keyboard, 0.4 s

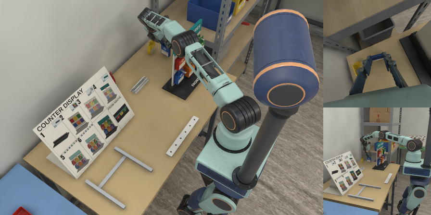R 22 1091 1325, 33 87 36, 74 0 -67, 39. Base. Camera 2018, 0 79 62, 100 0 0

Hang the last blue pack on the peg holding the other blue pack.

> d28 r85 s9 k2 q8 j1 x8
